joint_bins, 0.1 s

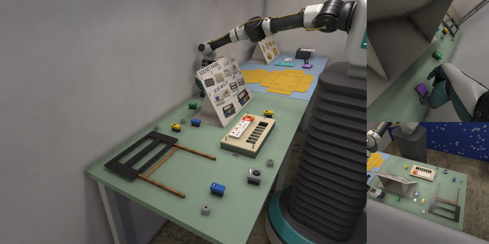R joints -34 79 29 149 -63 -104, 89 -771 55, -12 -13 -98, 94 29 -15, 30, tips 15 16 124, 15 78 125, 6 44 74, -10 40 66, -21 39 59. Torso joints 372. Base. Camera 1186 84 599, -63 -60 -48, -67 74 -4

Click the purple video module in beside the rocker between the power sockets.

131 126 125 129 127 127 80 128 128 128 128 128 128 128 128 128 128 128 128 128 128 128 128 128 128 128
